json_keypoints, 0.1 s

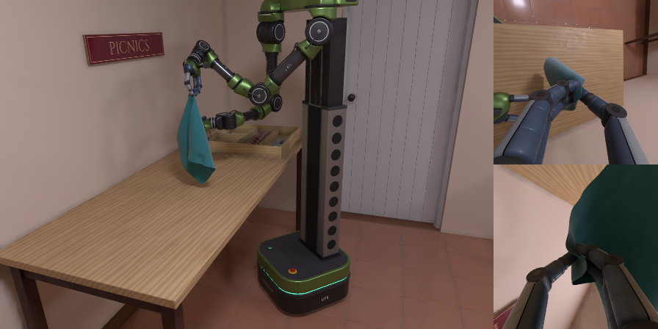R 635 -85 255, 93 30 -20, -33 93 -14, 0, tips 0 -5 147, 12 6 148, -12 7 148. L 616 37 470, 16 44 -88, 79 47 38, 0, tips 0 6 146, 12 -1 147, -12 -5 148. Base. Camera 1088 1643 726, -38 -86 -34, -91 42 -3
{"right": {"points": [523.0, -121.3, 279.0, 638.2, -94.2, 256.8, 631.6, -75.5, 254.0], "thumb": [0.0, -5.3, 146.6], "index": [11.5, 5.6, 147.8], "middle": [-11.5, 7.4, 148.1]}, "left": {"points": [597.0, -16.2, 575.8, 624.0, 41.5, 473.7, 608.1, 32.0, 466.1], "thumb": [0.0, 5.8, 145.6], "index": [11.5, -1.2, 146.5], "middle": [-11.5, -4.6, 147.9]}, "base": [0.0, 0.0, 0.000]}

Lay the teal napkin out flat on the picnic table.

{"right": {"points": [532.9, -130.3, 310.9, 645.0, -105.1, 274.8, 637.5, -86.9, 269.8], "thumb": [0.0, 12.1, 137.2], "index": [11.5, -9.8, 140.3], "middle": [-11.5, -8.0, 140.7]}, "left": {"points": [594.9, 2.2, 570.9, 628.6, 53.0, 467.1, 612.4, 44.2, 459.4], "thumb": [0.0, -10.5, 137.1], "index": [11.5, 11.0, 140.7], "middle": [-11.5, 10.3, 140.8]}, "base": [0.1, 0.1, 0.000]}
